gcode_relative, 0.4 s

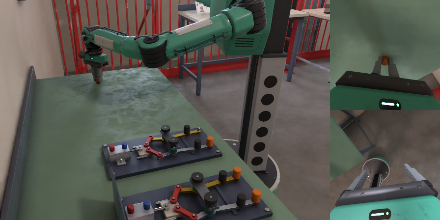R 456 -323 1143, -1 0 -100, -9 -100 0, 110. L 710 88 881, 0 0 -100, 81 -58 0, 19. Base. Camera 471 1393 1397, -5 -88 -47, -100 6 0

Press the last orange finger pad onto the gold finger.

T2 G91 G1 X-0.9 Y1.6 Z11.2 A0.0 B-0.4 C0.0 S0.2
